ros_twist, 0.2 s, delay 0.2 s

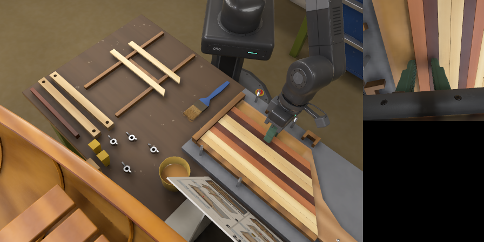R 556 104 47, 18 -13 -98, 79 -58 22, 24. Base. Camera 1040 -97 846, -52 -6 -85, -14 99 2

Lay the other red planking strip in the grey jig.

twist: {linear: {x: -0.020, y: -0.012, z: 0.057}, angular: {x: 0.00, y: 0.00, z: 0.00}}
gripper: {position: 0.024}
cmd_vel: {linear: {x: 0.000, y: 0.000}, angular: {z: 0.00}}
